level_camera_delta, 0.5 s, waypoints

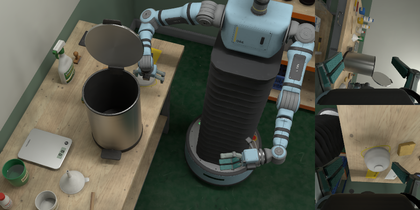R -44 1723 1295, 6 94 34, -98 -1 20, 120. L 248 1553 747, -99 12 -6, -11 -98 -18, 120. Camera 1823, 0 84 55, 100 0 0

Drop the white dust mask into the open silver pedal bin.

R469506555511501497500 L500500501500500500500
